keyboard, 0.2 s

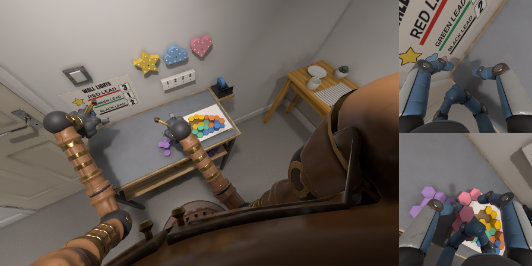R -130 798 482, -21 83 52, 93 -1 38, 32, tips 0 -26 179, 52 0 179, 0 25 179, 26 0 113. L -533 723 468, -16 84 52, 96 0 29, 50, tips 0 35 179, 52 0 179, 0 -35 179, 26 0 113. Base. Camera 915, 0 87 50, 100 0 0

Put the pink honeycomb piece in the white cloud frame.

R> d10 w7 e8 x14
